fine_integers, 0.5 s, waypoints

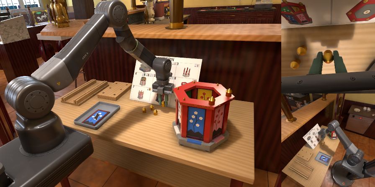R 659 -178 59, 0 0 -100, 10 -99 0, 23. Base. Camera -222 -630 610, 74 51 -44, 54 -84 -7
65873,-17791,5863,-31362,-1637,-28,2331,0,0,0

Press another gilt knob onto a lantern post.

65554,-23589,19717,-31355,-1634,14,0,0,11,-1
